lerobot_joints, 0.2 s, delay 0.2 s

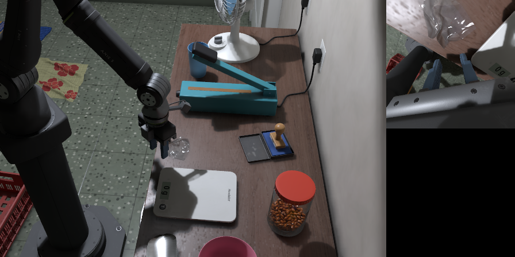R joints -31 32 104 0 45 117, 409 237 866, 0 0 -100, 100 7 0, 40. Camera 1104 -221 1759, -55 46 -70, 64 77 0
{"j1.pos": -31.3, "j2.pos": 31.6, "j3.pos": 103.6, "j4.pos": 0.3, "j5.pos": 44.7, "j6.pos": 117.2, "grip.pos": 36}

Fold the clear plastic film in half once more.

{"j1.pos": -33.1, "j2.pos": 28.9, "j3.pos": 104.7, "j4.pos": 0.2, "j5.pos": 46.2, "j6.pos": 135.9, "grip.pos": 44}
